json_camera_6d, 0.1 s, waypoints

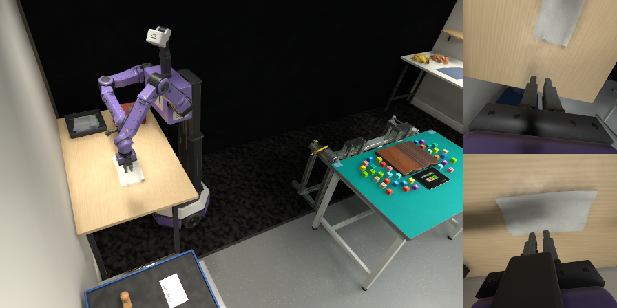R -656 -31 1911, -13 77 62, 54 58 -61, 16. L -557 83 1671, -12 69 72, 85 -30 43, 16. Base. Camera 2219, 8 -75 -65
{"right": {"position": [-0.656, -0.031, 1.911], "rotation": [0.830, -0.256, 0.496, 0.542, 0.582, -0.606], "gripper": 0.016}, "left": {"position": [-0.557, 0.083, 1.671], "rotation": [-0.512, -0.664, 0.546, 0.850, -0.299, 0.433], "gripper": 0.016}, "base": [0.000, 0.000, 0.000]}

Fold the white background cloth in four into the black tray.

{"right": {"position": [-0.645, -0.020, 1.903], "rotation": [0.897, -0.227, 0.378, 0.433, 0.618, -0.656], "gripper": 0.016}, "left": {"position": [-0.547, 0.080, 1.663], "rotation": [-0.518, -0.654, 0.552, 0.847, -0.297, 0.442], "gripper": 0.016}, "base": [0.001, 0.000, 0.001]}
